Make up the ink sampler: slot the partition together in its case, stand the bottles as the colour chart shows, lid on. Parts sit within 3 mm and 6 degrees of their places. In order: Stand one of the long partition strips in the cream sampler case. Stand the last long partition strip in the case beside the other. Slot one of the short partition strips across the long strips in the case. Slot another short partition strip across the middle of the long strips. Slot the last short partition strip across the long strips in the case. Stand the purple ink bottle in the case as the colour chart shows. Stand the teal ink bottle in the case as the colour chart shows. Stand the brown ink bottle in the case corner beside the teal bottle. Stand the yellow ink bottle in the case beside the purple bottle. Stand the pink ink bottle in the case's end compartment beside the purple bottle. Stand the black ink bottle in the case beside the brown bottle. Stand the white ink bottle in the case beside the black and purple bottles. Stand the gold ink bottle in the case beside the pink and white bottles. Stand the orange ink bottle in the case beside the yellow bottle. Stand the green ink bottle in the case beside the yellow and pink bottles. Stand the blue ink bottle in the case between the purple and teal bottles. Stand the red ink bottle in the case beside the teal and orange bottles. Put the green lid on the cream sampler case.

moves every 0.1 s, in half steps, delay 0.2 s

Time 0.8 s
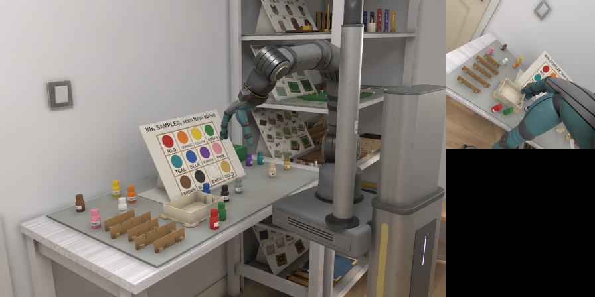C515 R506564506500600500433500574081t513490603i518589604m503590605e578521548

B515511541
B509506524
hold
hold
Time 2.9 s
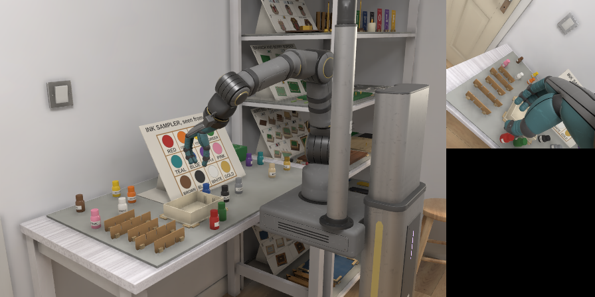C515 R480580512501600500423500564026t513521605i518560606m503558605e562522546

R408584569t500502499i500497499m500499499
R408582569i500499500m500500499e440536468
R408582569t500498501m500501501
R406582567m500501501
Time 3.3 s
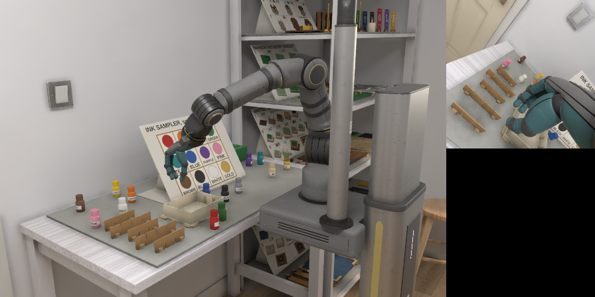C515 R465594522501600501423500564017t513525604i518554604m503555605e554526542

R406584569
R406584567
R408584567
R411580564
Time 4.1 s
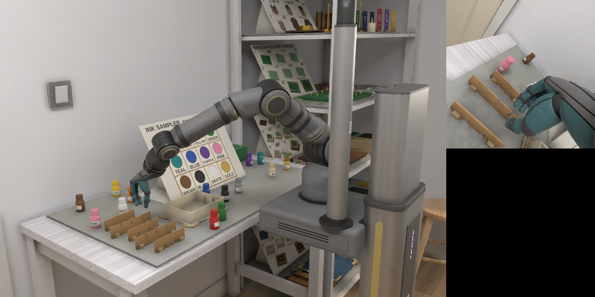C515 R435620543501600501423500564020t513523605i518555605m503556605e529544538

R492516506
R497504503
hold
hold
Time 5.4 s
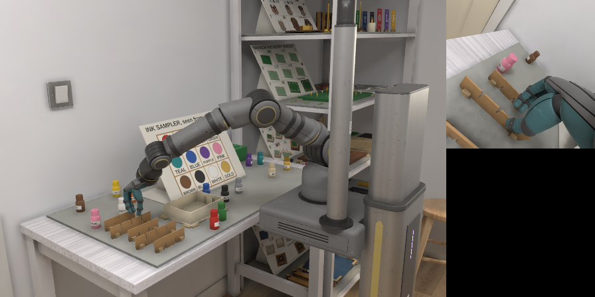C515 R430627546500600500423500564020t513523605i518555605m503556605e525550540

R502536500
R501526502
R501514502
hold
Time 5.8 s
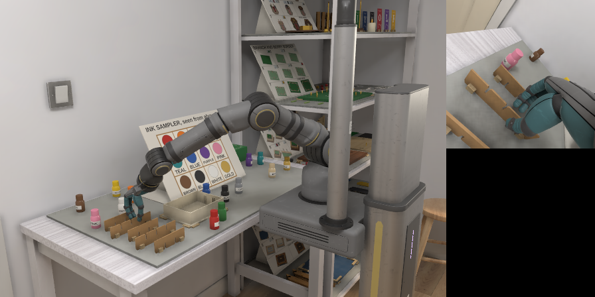C515 R430632546500600500422500563020t513523605i518555605m503556605e524551539

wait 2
Rt500508500i501495500m500494500
Rt502514497i501492498m500492497
Rt502514496i500492497m500492496
Rt503515495i499492497m500492496
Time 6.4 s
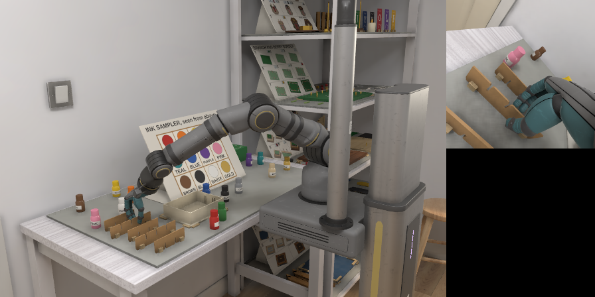C515 R430633546500600500422500563018t513524605i518555605m503555606e523552538

Rt502512496i499492497m500492496
Rt501512496i499492497m501493496
Rt501514494m501493496
Rt501516492
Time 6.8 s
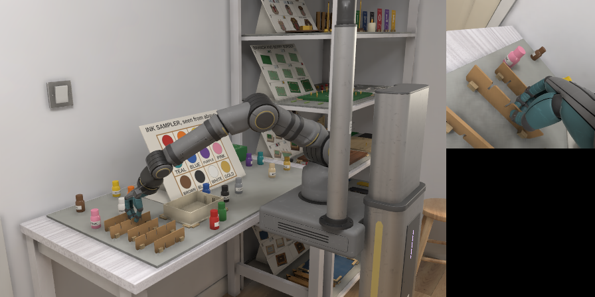C515 R431633546500600500422500563000t514536602i518547603m503547602e523552538

hold
hold
R500484502
R500470502
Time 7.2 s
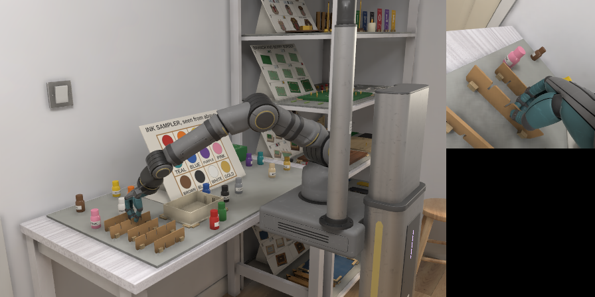C515 R431633546500600500422500563000t514537602i518546603m504547602e523552538

R500458502
R501456502
R501466502
hold
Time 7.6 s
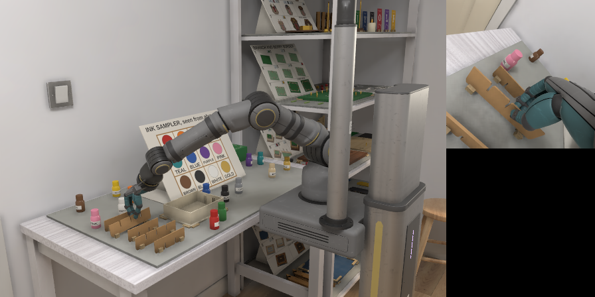C515 R430630546500600500422500563000t514537602i518547603m504547602e524551539

hold
hold
hold
R501484502
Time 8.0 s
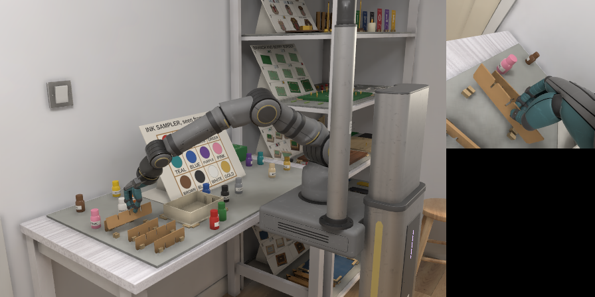C515 R431626546500600500422500563000t515537602i517548603m504546601e525549540

R503472511500498502500
R515462537499494504500
R531464566499490506500
R556472589500488506500
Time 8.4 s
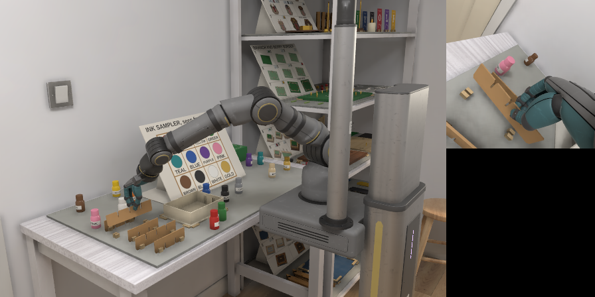C515 R431623547500600500422500562000t515537602i517548603m504546601e526548540

R580482597500488506500
R600490592502488507500
R615494583500488506500
R624496573501490504500
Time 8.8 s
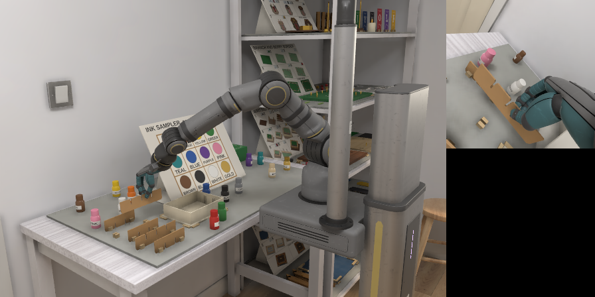C515 R439619560496600500418496557000t515537602i517548603m504546601e533538545

R630498566501492504500
R627500559501492502500
R617504551500492502500
R586516536
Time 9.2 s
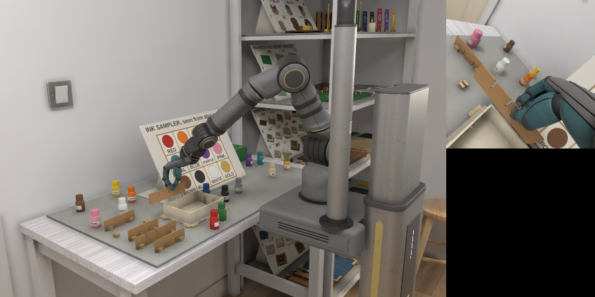C515 R459618572491600501415492552000t515537602i517548603m504546601e546527549

R552526522
R524522510
hold
R503504503
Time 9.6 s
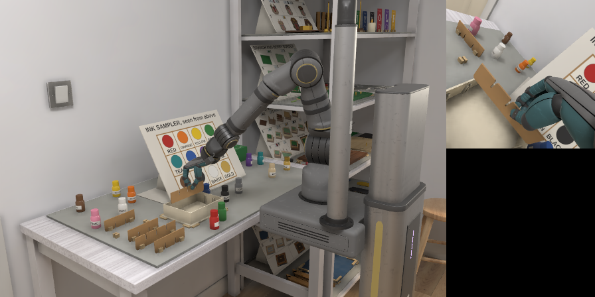C515 R472620578491600500414492550000t515537602i517548603m504546601e556524548

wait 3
R500500502
R500502502500498500500
R501506502
R501510502498498501500
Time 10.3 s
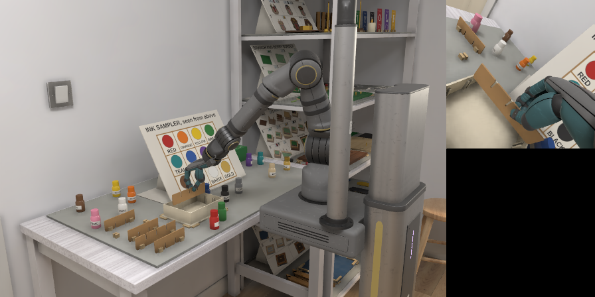C515 R472621578491600501414492550000t515537602i517548603m504546601e555524547

R501514502
R500516502
R500516502
R500514502
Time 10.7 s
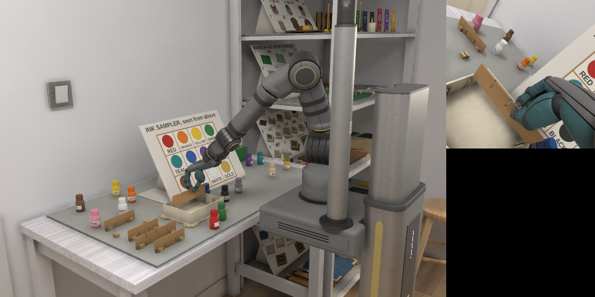C515 R472623578491600500413492549000t515537602i517548603m504546601e554525546

hold
R501504502500500500500
hold
hold
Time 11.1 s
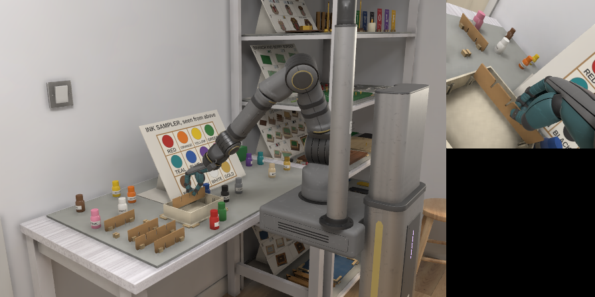C515 R472625578490600500413492549000t515537602i517548603m504546601e552527543

hold
R500502502
R500506502
R500510502
R500512502
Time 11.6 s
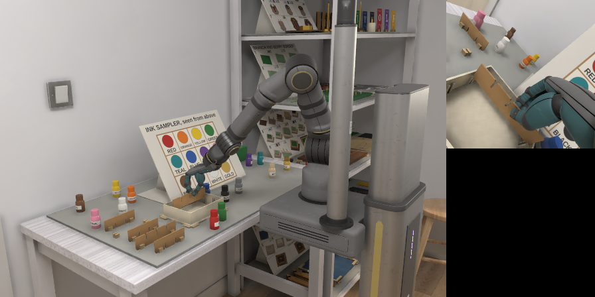C515 R472626578491600500413492549000t515537602i517548603m504546601e552527543

R500512502
R501512502
R501512502
R501514502
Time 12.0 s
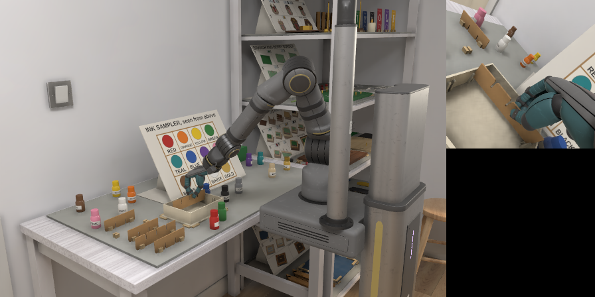C515 R472628578491600500413492549000t515537602i517548603m504546601e550528541

R500514502
R500514502
R500512502
R501512502
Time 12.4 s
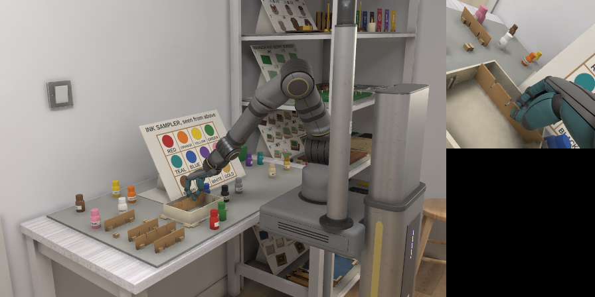C515 R472630578491600500413492549000t515537602i517548603m504546601e548530539

R501510502
hold
hold
hold
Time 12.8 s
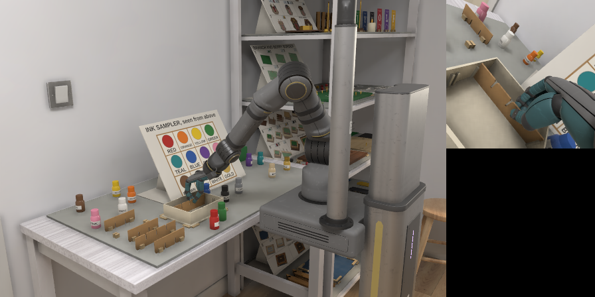C515 R472632578490600500413492549000t515537602i517548603m504546601e546532537

Rt500511495i500494498m500496498
Rt500504498i500498499m500498499
Rt500499500i500501500m500501500
Rt500499500i500501500m500501500
Rt500498500i500502500m500502500
R500498502t500498500i500502500m500502500
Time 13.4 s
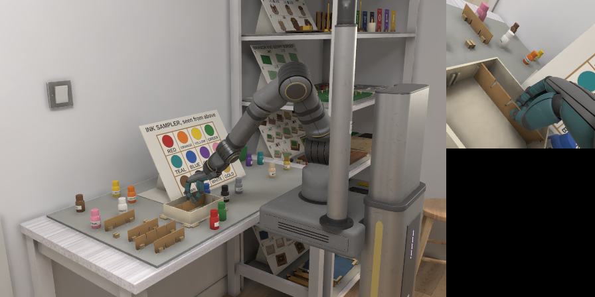C515 R472632578490600500413492549000t515536602i518549604m504547601e546532537

R500488502t500497500i500503500m500504500
R500472500t500496501m500503501
R501444496t499492501i500503501m500503502
R503426488t498492502m500504503
R508434454499504498500t498493501i500502501
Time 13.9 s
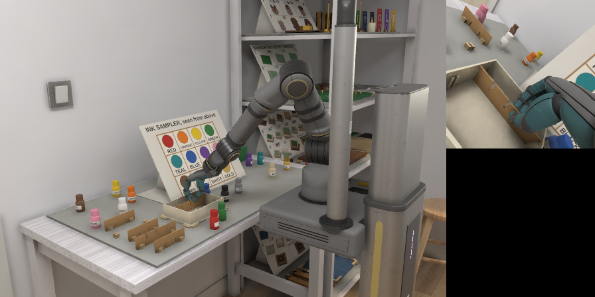C515 R472629578491600500413492549007t515532603i518552604m504551602e547531538

R509458418500510494500t499496501i500502501m499503502
R504478387500512492500
R493488374500514492500t500498500
R475492374500512494500t500499500m500501500
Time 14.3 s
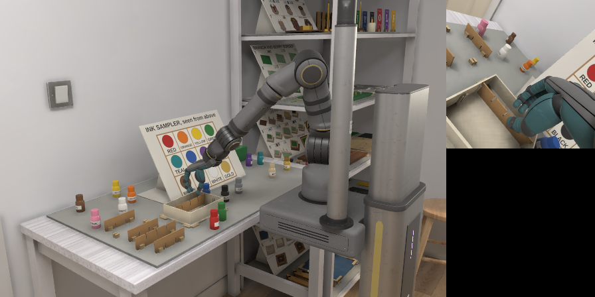C515 R473620570492600500414493551018t513524604i518555605m504555605e558524545

R457494377498512493500
R439496385498512493500
R426498392498510493500
R416500400498510493500
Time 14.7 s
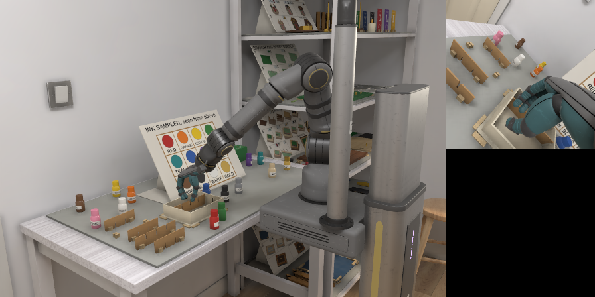C515 R469618550496600500418496558020t513523604i518555605m503556605e558526539

R416502408497508495500
R434520429499506498500
R454536453499504498500
R475546475
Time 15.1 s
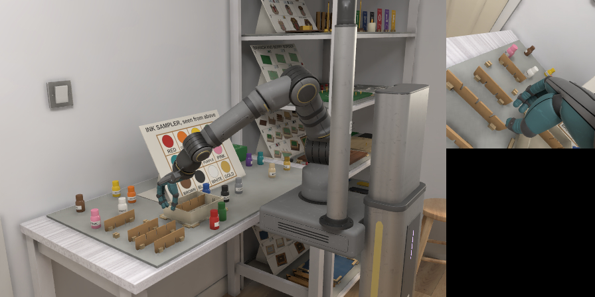C515 R456618533499600500422499562020t513523604i518555605m503556605e549534531

R488542491
R496528499
R500514502
hold
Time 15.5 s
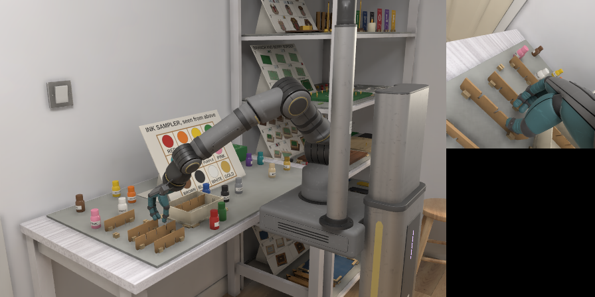C515 R452625528500600500423500563020t513523604i518555605m503556605e542541527

hold
hold
R501512502
R501524502500498500500
R500534502
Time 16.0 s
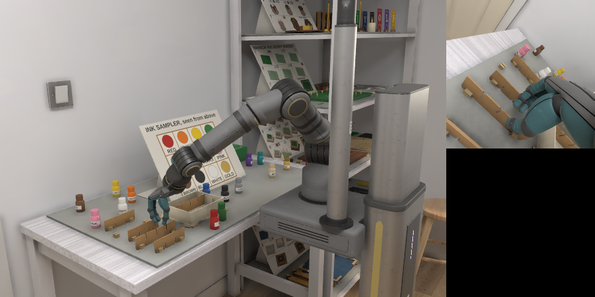C515 R452627528500600500422500563020t513523604i518555605m503556605e542542527

R500536502
R500526502
hold
R501506502
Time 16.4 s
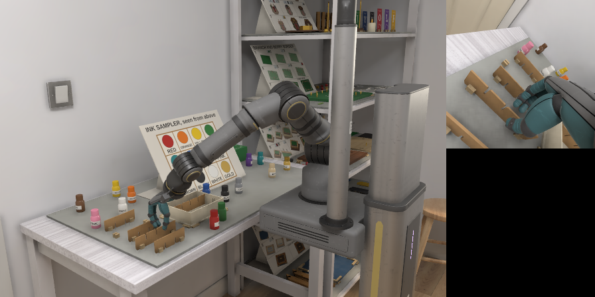C515 R452631528500600500422500563020t513523604i518555605m503556605e540544525

hold
hold
hold
Rt500505501i501495500m500495500
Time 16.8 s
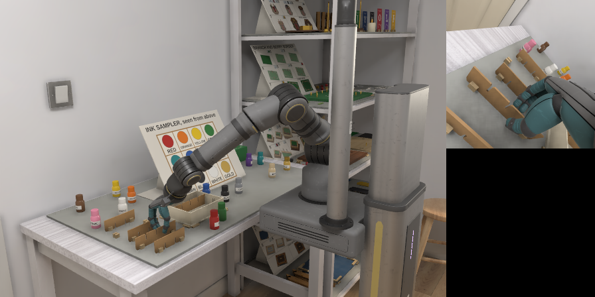C515 R452633528500600500422500563020t513523604i518555605m503556605e540545525

Rt501512498i500492498m500492497
Rt501513497i500492498m500492497
Rt502514495i500492497m500492496
Rt502512496i500492497m501492496
Rt502511497i499492497m501493496
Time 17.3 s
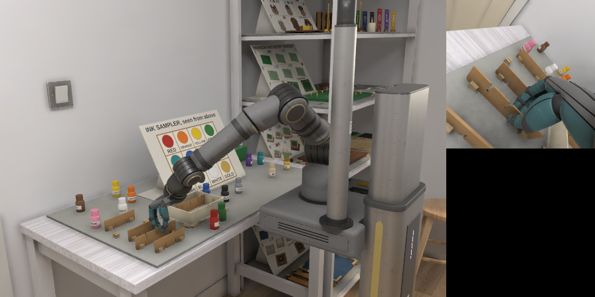C515 R452633528500600500422500562004t514532603i518549604m503549603e540545525

Rt501511496i499492497m501493496
Rt501512495m500493496
hold
hold
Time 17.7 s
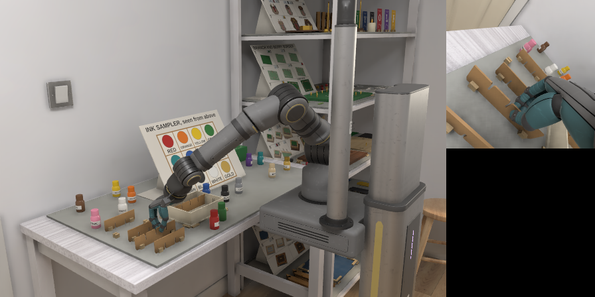C515 R452633528500600500422500562000t514535603i518546603m504546602e540545525

R500484502
R500470502
R500458502
R501456502
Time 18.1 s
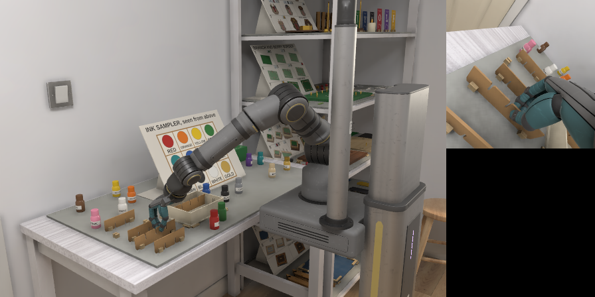C515 R452632528500600500422500562000t514536603i518546603m504546602e540544525

R501466502
hold
R500492502
hold
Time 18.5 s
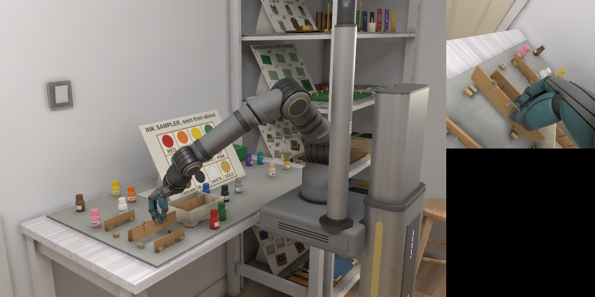C515 R452626528500600500422500562000t514535603i518546603m504545601e542541527

hold
hold
R501486504
R506474510
R519464532498498501500
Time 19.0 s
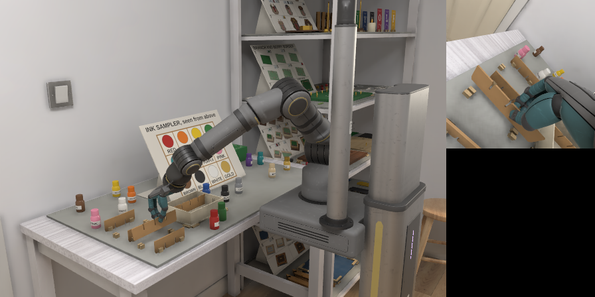C515 R452625528500600500422500562000t514535603i518546603m504545601e542541527

R536462559497496503500
R552472586497494503500
R564482603497494503500
R572492613496492501500
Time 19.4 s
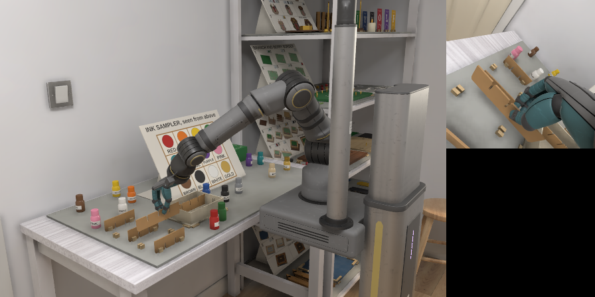C515 R455620534499600499421500561000t515535603i518546603m504545601e545537530

R575494616496492501500
R577496617495492503500
R576496614495492503500
R573500610495492503500
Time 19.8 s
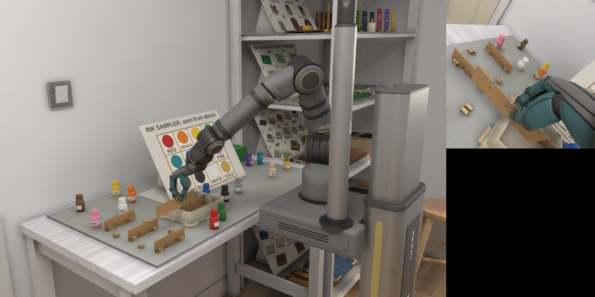C515 R466618552497600497418500558000t515535603i518546603m504545601e553527540

R566504597496494501500
R548516570
R530526543
R513522520
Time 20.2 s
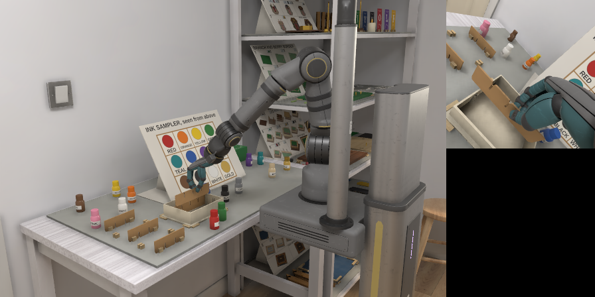C515 R477618569495600494416499555000t515535603i518546603m504545601e561521552

hold
hold
hold
hold
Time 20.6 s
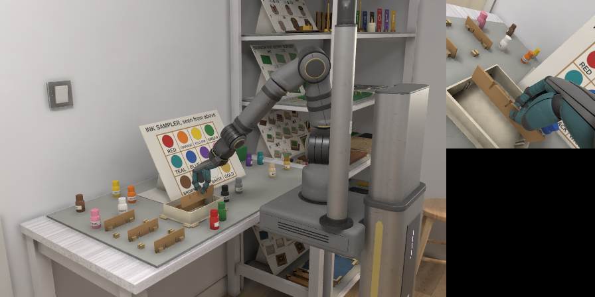C515 R479621572496600494416500554000t515535603i518546603m504545601e561521552

R500500502500498500500
R500502502
R500506502498496500500
R500510502
R500514502
R501516502
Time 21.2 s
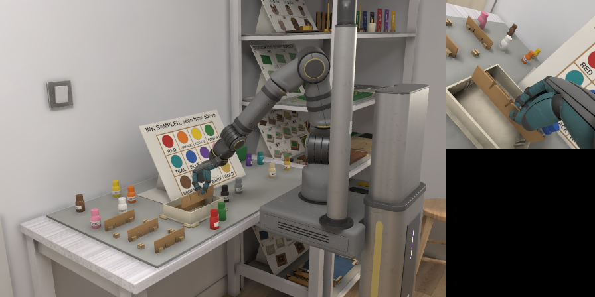C515 R479622572496600494415500553000t515535603i518546603m504545601e561521552

R501516502
R501514502
hold
R500504502500500502500
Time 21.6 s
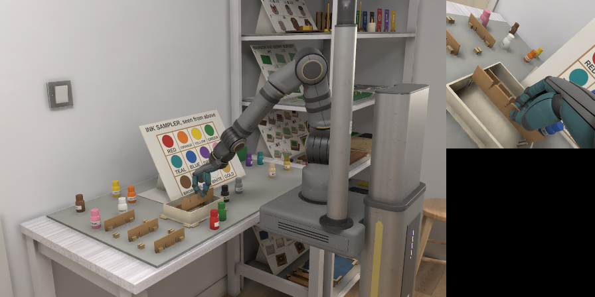C515 R479624572496600493415500553000t515535603i518546603m504545601e559522550

hold
hold
hold
hold
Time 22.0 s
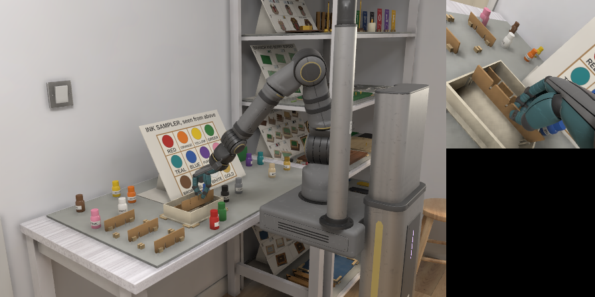C515 R479625573496600493415500553000t514535603i518546603m504545601e558523549

R501498502498500500500
R501498502498500501500
R501498504495500503500
R501498502
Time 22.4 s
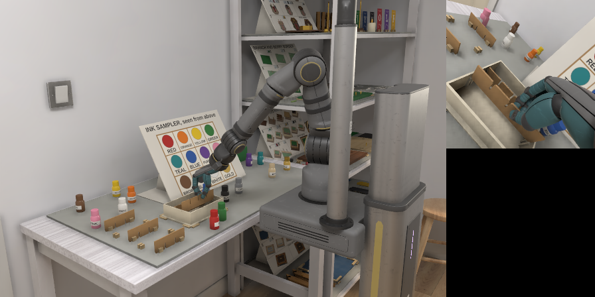C515 R479625572495600493415500553000t515535603i518546603m504545601e558523549

hold
R501498502498500501500
hold
R500500502500500500500
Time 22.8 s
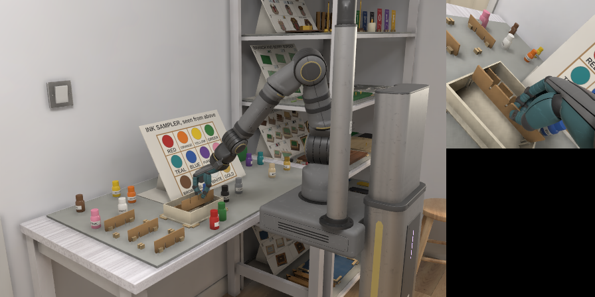C515 R480625573494599491415500553000t515535603i518546603m504545601e558523549

R498500501502500499500
hold
R500500502503500497500
R500502502503500497500
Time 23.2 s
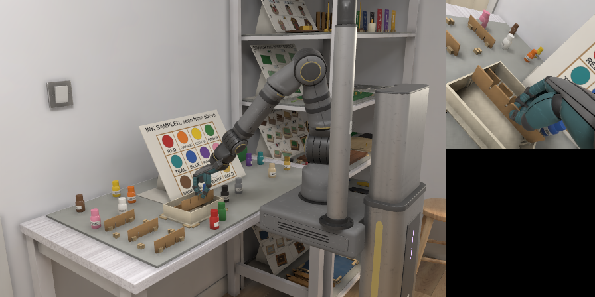C515 R479625572494599491415500553000t515535603i518546603m504545601e558523549

hold
hold
hold
hold
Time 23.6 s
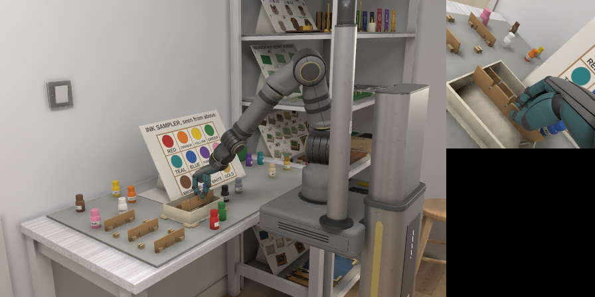C515 R479626572496600493415500553000t515535603i518546603m504545601e558523549

hold
R500504500
R500508500
R501512502
R501514502
R501514502
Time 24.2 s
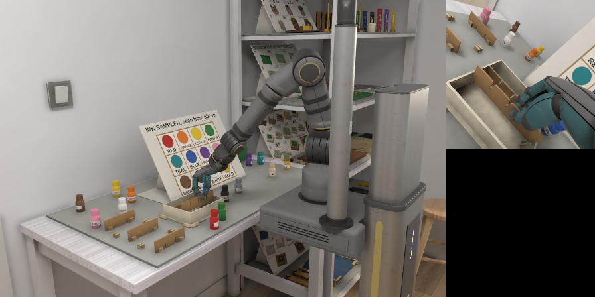C515 R479626572496600493415500553000t515535603i518546603m504545601e557523548

R500514502
R500512502
R500512502
R500512502
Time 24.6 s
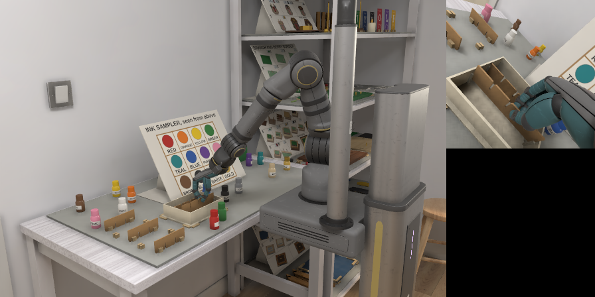C515 R479629572496600493415500553000t515535603i518546603m504545601e555524546

R500514502
R500514502
R501510502
hold
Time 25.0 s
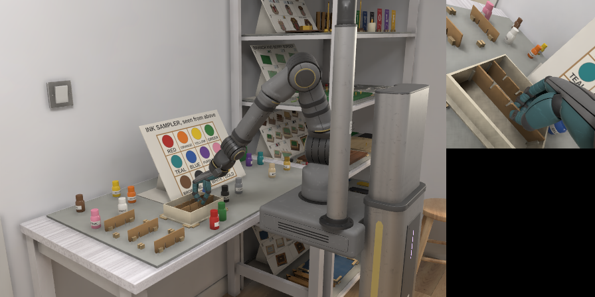C515 R479631572496600493415500553000t515535603i518546603m504545601e553526544

hold
hold
hold
hold
